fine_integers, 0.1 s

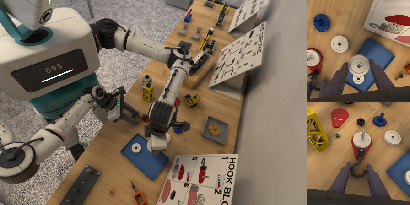R 297 207 19, 33 51 -80, 84 -54 0, 42. L 473 180 79, 0 0 -100, 84 -54 0, 57. Base. Camera 617 3 725, -40 39 -83, 61 79 8
29722,20725,1935,-23845,-12989,-8031,4216,47312,17999,7899,27573,14965,30,5658,0,0,0

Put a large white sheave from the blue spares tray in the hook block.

29710,20720,1951,-23852,-12976,-8032,3434,45409,19696,7999,27593,14993,-58,5192,-2,-3,-2
